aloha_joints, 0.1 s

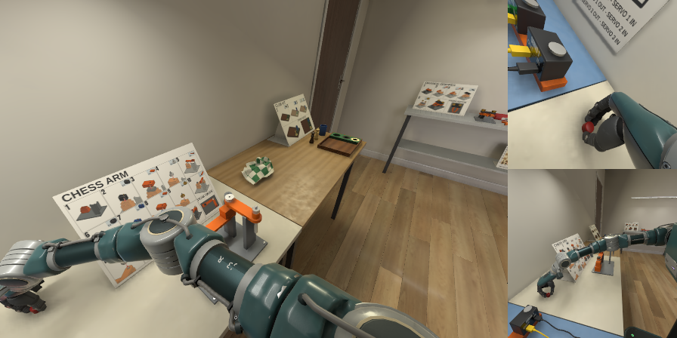R joints 78 -4 -94 46 71 -44 20, 678 189 799, 0 0 -100, 79 61 0, 16, tips 15 28 125, 24 59 126, 7 60 126, -10 40 66, -22 39 60. Torso joints 626. Base. Head -44 33. Camera 119 -63 1368, 60 -59 -54, -70 -72 0
[1.365, -0.075, -1.647, 0.810, 1.241, -0.766, 0.355, 0.17, 0.015, 0.028, 0.125, 0.024, 0.059, 0.126, 0.007, 0.060, 0.126, -0.010, 0.040, 0.066, -0.022, 0.039, 0.060, 0.626, 0.000, 0.000, 0.000, -0.769, 0.570]

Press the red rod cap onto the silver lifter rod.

[1.364, -0.075, -1.648, 0.810, 1.241, -0.766, 0.355, 0.00, 0.018, 0.052, 0.117, 0.022, 0.050, 0.122, 0.006, 0.051, 0.121, -0.010, 0.040, 0.063, -0.021, 0.039, 0.057, 0.626, 0.000, 0.000, 0.000, -0.768, 0.570]
